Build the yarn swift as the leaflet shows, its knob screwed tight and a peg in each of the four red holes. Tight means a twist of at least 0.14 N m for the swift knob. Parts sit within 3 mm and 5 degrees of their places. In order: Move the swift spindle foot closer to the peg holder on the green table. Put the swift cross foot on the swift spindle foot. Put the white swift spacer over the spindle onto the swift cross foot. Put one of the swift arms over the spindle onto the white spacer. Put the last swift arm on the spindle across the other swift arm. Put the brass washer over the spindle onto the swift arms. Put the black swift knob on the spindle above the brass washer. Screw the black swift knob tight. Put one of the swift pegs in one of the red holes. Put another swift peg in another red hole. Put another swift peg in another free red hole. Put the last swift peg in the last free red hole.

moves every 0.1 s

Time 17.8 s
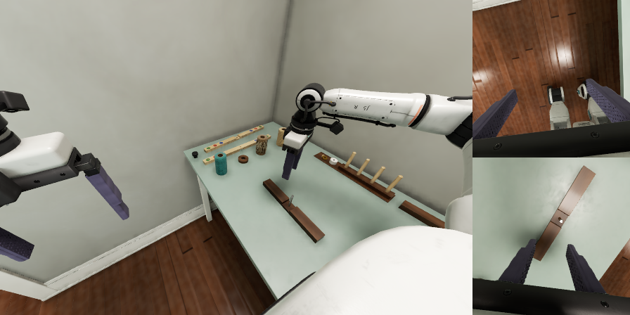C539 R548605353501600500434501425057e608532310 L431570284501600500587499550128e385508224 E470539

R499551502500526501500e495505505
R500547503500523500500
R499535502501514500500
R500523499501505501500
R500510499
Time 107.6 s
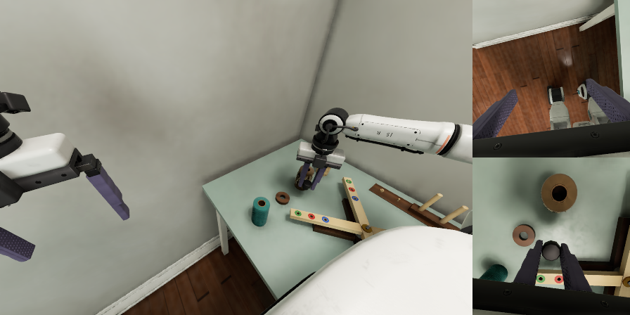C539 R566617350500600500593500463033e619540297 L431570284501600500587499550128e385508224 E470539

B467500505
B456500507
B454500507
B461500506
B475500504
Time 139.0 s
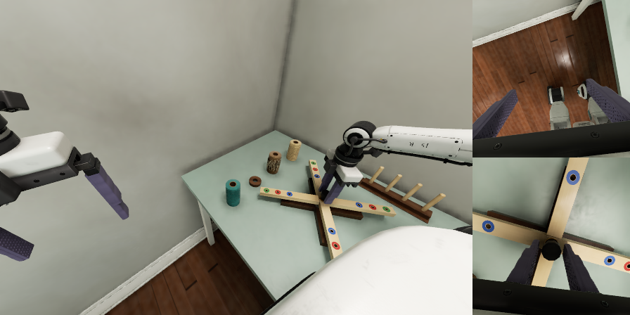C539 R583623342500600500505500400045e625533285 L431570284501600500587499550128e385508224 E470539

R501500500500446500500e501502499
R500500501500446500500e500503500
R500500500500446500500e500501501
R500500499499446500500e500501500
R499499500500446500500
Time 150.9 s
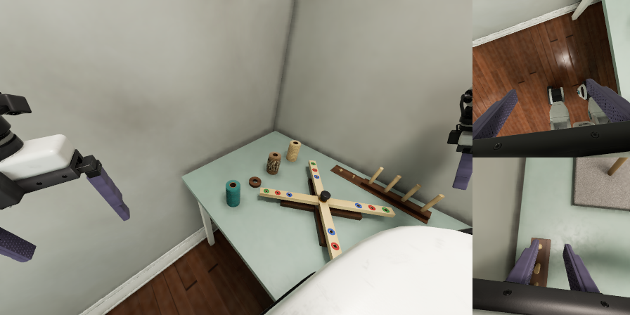C539 R678596333524592470422499437046e623531290 L431571284501600500587499550128e385508224 E470539

R528535507497472495500
R515539506498477495500
R506533503499487497500
R501521502500495499500
R500509502
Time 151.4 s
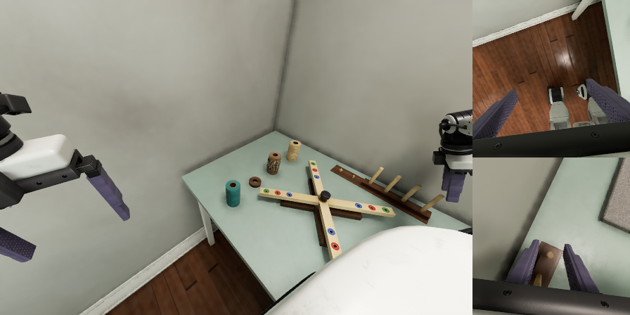C539 R684612335536590475443500418046e623532289 L431571284501600500587499550128e385508224 E470539

hold
R500500500
hold
R500504499
R500511498
R500518499
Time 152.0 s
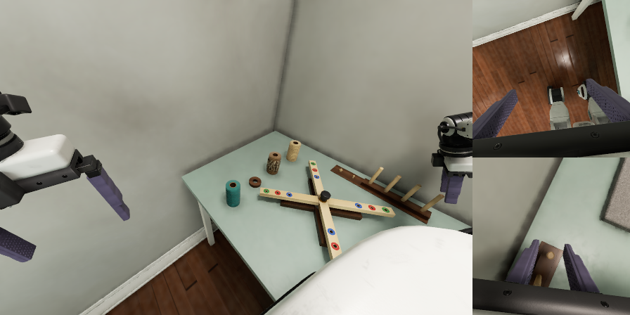C539 R684614335536590475443500418046e623532290 L431571284501600500587499550128e385508224 E470539

R501520500
R501519500
R499516499
R498512499
hold
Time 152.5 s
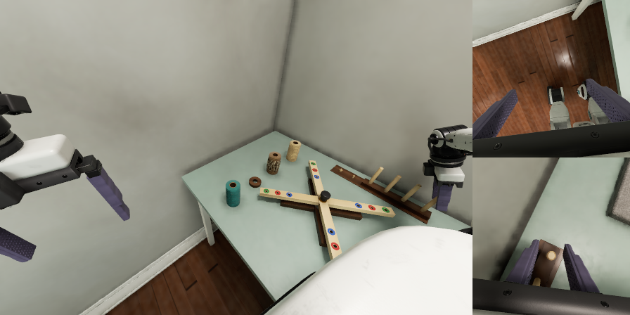C539 R684624335536590475443500418046e622536292 L431571284501600500587499550128e385508224 E470539

R500501500
R500500500500500500460
R500500500500500500460
R500500500500500500460
R500500500500500500467
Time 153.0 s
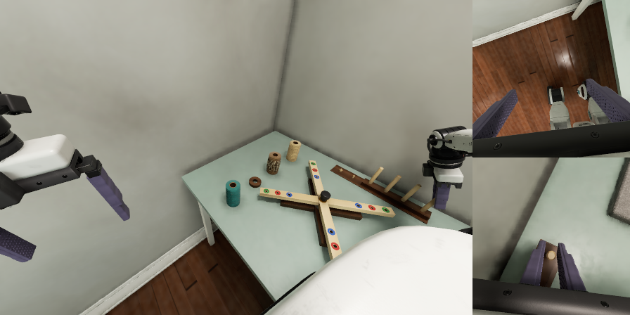C539 R684624335536590475443500418014e622536292 L431571284501600500587499550128e385508224 E470539

hold
hold
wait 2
R500487500
R498474500500499500500
R489468504500491500500e508479480
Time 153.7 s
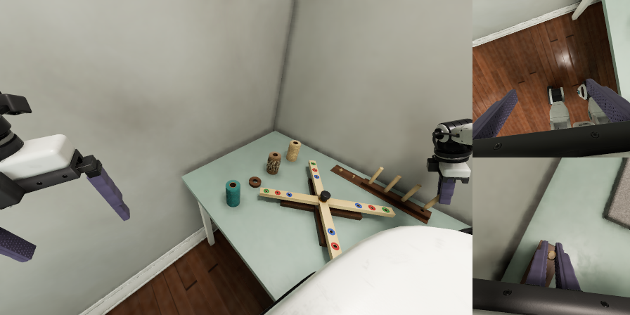C539 R683617335537590476445500416013e623533290 L431571284501600500587499550128e385508224 E470539

R477468510500482500500
R464471516500477500500
R454476519500474501500
R449478520499473501500
R447479520499472500500
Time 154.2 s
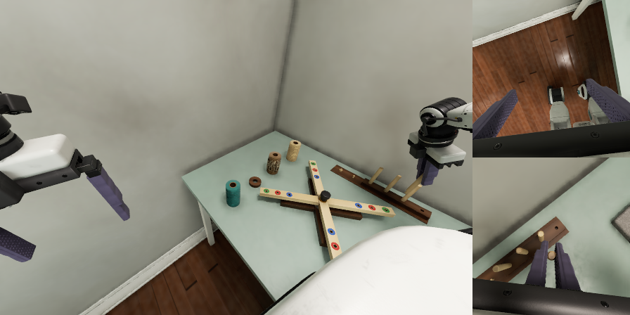C539 R660602345544590496490501401013e626519277 L431571284501600500587499550128e385508225 E470539

R447479521500472500500
R447480522500473501500e500496493
R448482524499473501500e501502498
R449485526499472501500
R448490528500472501500
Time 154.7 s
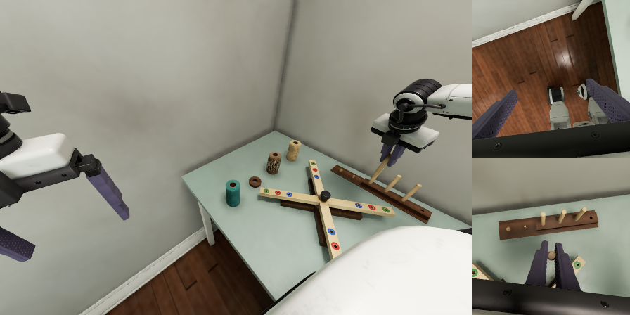C539 R631591358540590519543500410013e626516274 L431571284501600500587499550128e385508224 E470539

R446496530500472501500
R449501535500472500500
R452507539500472500500
R455513541500472501500
R457518541501473501500
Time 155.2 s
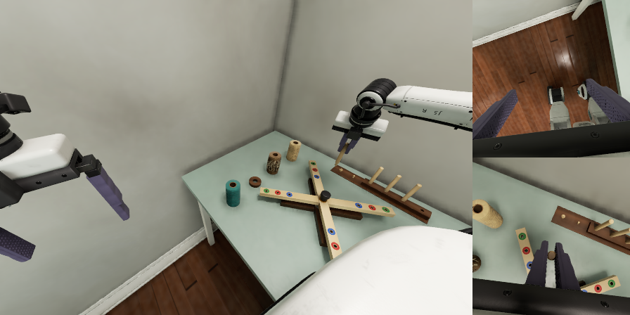C539 R603595379524590536583500445013e624526287 L431571284501600500587499550128e385508224 E470539

R464524535501474500500
R472529526501477500500
R484528514501485500500
R494522503501492500500
R499512499
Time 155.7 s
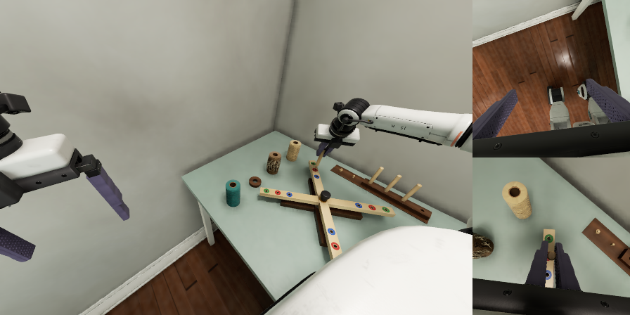C539 R592608388512590542596500472013e621535295 L431571284501600500587499550128e385508224 E470539

R501504499
R501501499
hold
hold
R500502500
R500505499
